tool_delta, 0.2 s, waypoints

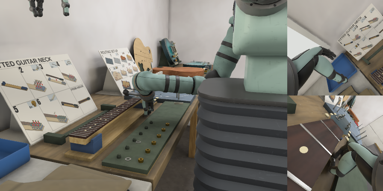R 20 346 1027, 0 100 0, 34 0 94, 5, tips 15 25 90, 15 49 92, 5 37 60. L -227 -60 630, 0 100 0, 94 0 -34, 70, tips 12 2 105, 18 -80 105, 3 -81 105. Base. Camera 329, 0 24 97, 100 0 0

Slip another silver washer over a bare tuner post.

R500500498500500500495t501505498i501495498m500500495 L500500500500501500500t500499500i500500500m500500500 B500500500
